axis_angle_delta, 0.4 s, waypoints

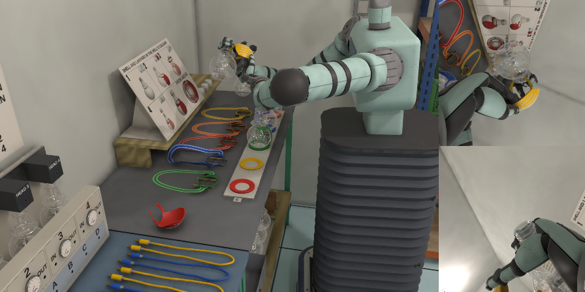R 494 -62 1228, -31 70 65, 94 11 33, 23, tips 13 -9 104, 17 29 62, 5 25 64. L 424 15 1186, 5 -69 72, -55 58 60, 0, tips 7 -36 103, 19 -41 105, 6 -45 105. Base. Camera 270 1400 1596, 17 -87 -47, -98 -17 -5

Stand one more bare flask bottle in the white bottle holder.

right position: 0.0 0.0 0.0; rotation: -0.84 -0.16 0.52 0.5; gripper: 2.3; thumb: 0.0 0.0 0.0; index: 0.0 0.1 -0.4; middle: -0.1 0.0 -0.4
left position: 1.1 -0.5 -0.2; rotation: 0.05 0.47 0.88 0.1; thumb: 0.7 -2.2 -1.1; index: -0.2 0.7 -0.3; middle: -0.2 1.4 -0.8
base: 0.0 0.0 0.1
